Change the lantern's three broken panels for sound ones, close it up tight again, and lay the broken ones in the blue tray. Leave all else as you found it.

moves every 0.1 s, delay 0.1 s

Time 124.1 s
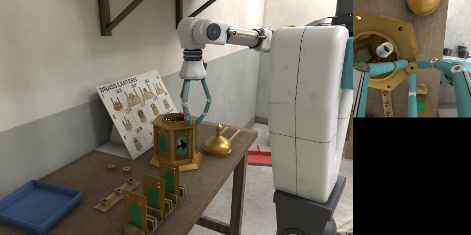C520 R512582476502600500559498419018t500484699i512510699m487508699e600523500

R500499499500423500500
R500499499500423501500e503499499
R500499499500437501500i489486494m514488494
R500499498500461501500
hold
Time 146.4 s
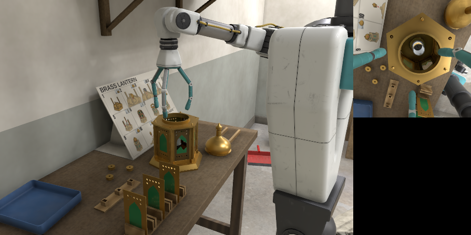C520 R494575486502600500573499432112t500437699i554531699m447531700e582522501

R511499505
R504499501500501499500
hold
hold
hold
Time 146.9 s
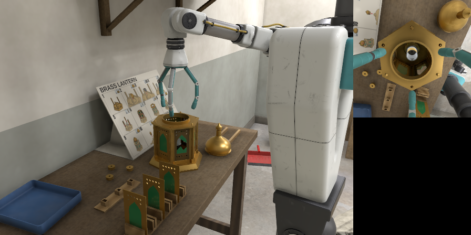C520 R498575489502600500572498430112t500437699i554531699m447531700e588522501

R500504498
R500510498
R500516499
R500518499e506504500
R500518499e506503500
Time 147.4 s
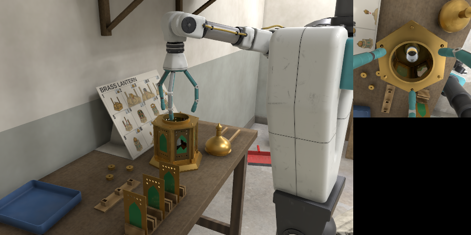C520 R498579489502600500571498430112t500437699i554531699m447531700e588523501

R499514499e505503500
R500509498e502506499
R500504498e502505499
Re504501500
hold
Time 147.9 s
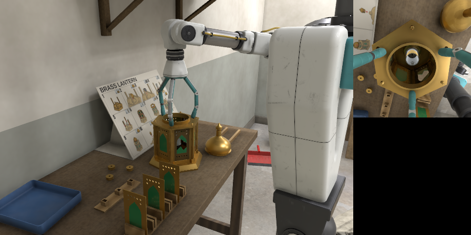C520 R498584489502600500571498430112t500437699i554531699m447531699e589524501

Rm499500500
hold
Ri500499500
Rt500506500i495497500m504497500
Ri491494500
Rt500506500i495497500
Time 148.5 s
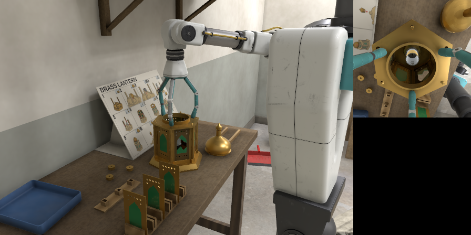C520 R498584489502600500572498430108t500441699i553530699m448530699e589524501

Rt500506500i499500500m505497500
Rt500508500i490494500m510494500
Rt500523498i471483497m529484497
Rt500537494i454473490m546473490
Rt500539493i449471488m550471488
hold
Ri450471488
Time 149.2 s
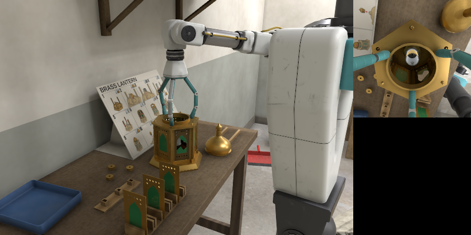C520 R498584489502600500571498430100t500447699i550529699m449530699e589524501

Rt500536494i451472489m549471489
Rt500535494i452472489m548471489
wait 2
R500492498t500534495i453473490m547472490
R500486498
R500479499
R501477499
R503476501
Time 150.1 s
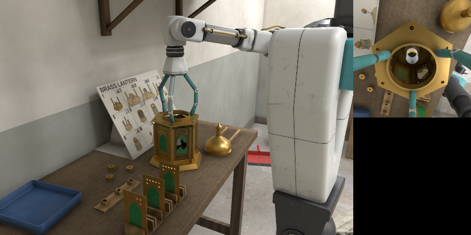C520 R498580489502600500571498430100t500447699i550529699m450531700e588523501

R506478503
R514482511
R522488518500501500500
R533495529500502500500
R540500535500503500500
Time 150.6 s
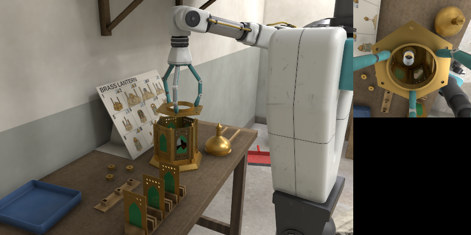C520 R503574493502600500571498430100t500447699i550529699m450531700e592520501

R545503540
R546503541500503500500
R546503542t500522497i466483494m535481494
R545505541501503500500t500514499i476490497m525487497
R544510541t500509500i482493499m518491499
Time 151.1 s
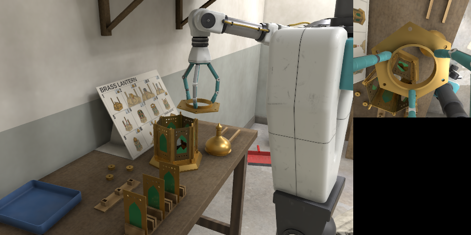C520 R521576511502600499568498427094t500450698i547526699m451528699e610520498

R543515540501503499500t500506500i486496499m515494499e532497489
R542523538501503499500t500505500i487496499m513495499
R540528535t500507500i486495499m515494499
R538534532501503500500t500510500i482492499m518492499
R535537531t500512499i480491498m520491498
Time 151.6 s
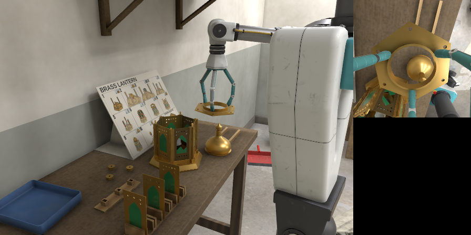C520 R539585528502600500566498425096t500448699i548527699m451529700e624520493

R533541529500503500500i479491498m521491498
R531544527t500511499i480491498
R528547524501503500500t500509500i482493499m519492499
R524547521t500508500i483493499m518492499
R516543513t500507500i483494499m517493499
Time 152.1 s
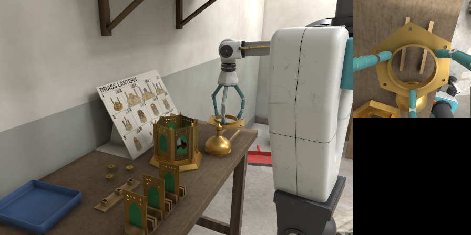C520 R552605541502600499563498422095t500449699i548527700m451529700e630522490

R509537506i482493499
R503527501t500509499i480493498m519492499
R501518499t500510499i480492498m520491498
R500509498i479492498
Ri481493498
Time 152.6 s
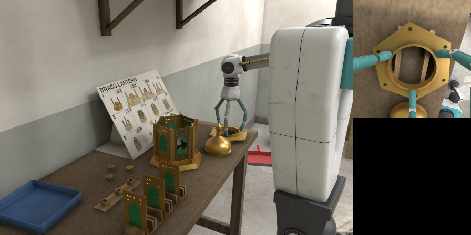C520 R556619544502600500562499422095t500449699i548527699m451529699e630524490

R500501498t500509499i482493499m519492499
Rt500507499i483494499m517493499
Ri484494499m516494499
Rt500506500m516494500
R500498499i485495499
hold
hold
hold
R500497499
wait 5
